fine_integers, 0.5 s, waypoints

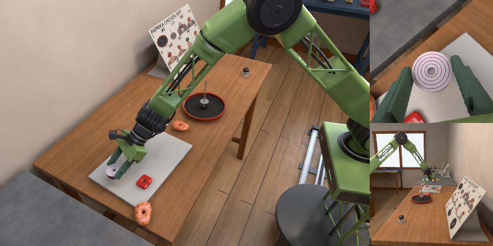R 959 357 78, 51 49 -71, 70 -72 0, 55. Base. Camera 599 824 815, 16 -71 -69, -98 -21 -1
95915,35693,7823,-24672,-10044,-10208,5492,0,0,0

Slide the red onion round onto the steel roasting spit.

87197,18103,12721,-26201,-7507,-10917,5015,-2,-20,1
